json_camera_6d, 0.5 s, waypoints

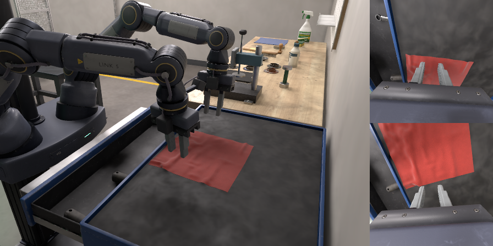R -17 65 704, 7 82 57, 78 31 -54, 30. L 89 -39 909, -8 95 31, 91 20 -37, 30. Camera 572, 1 -89 -46
{"right": {"position": [-0.017, 0.065, 0.704], "rotation": [0.625, -0.478, 0.618, 0.778, 0.314, -0.544], "gripper": 0.030}, "left": {"position": [0.089, -0.039, 0.909], "rotation": [0.412, -0.253, 0.875, 0.907, 0.202, -0.369], "gripper": 0.030}}

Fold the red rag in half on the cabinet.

{"right": {"position": [-0.003, 0.070, 0.695], "rotation": [0.413, -0.566, 0.714, 0.909, 0.201, -0.367], "gripper": 0.030}, "left": {"position": [0.107, -0.040, 0.908], "rotation": [0.412, -0.253, 0.875, 0.907, 0.202, -0.369], "gripper": 0.030}}
